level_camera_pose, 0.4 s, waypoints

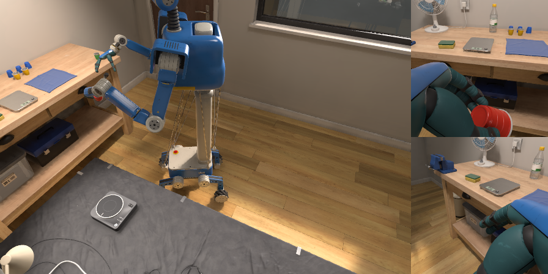R -662 847 1551, 3 77 -63, -100 -1 -6, 96, tips 15 -12 123, 21 106 124, 4 106 125. L -645 862 1278, -5 76 65, 100 1 7, 31, tips 15 -22 125, 21 -68 125, 4 -69 125. Base. Camera 1169, 0 68 73, 100 0 0
R335712638503577437400499494096t500500500i500500500m500500500 L339715569495576565600501507031t500500500i500500500m500500500 B500500500

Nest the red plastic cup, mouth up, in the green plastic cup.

R333713640504577436400500494096 L337716572496577564600500507016t500494499i500503499m500502499 B585443429
